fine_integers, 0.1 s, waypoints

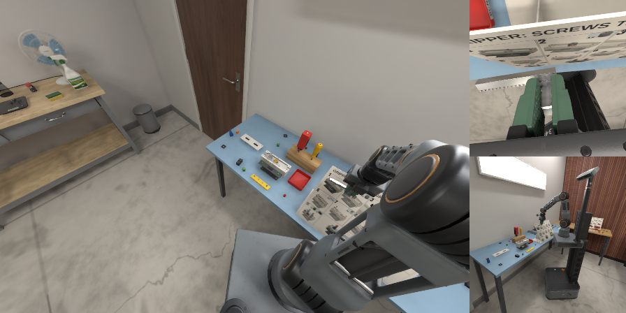R 353 -207 1092, 9 -6 -99, -52 -86 1, 12. Base. Camera 16 178 1617, 63 10 -77, 16 -99 0
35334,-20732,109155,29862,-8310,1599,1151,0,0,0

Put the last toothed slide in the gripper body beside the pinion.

38806,-15999,109350,29917,-8374,1686,0,-4,0,4
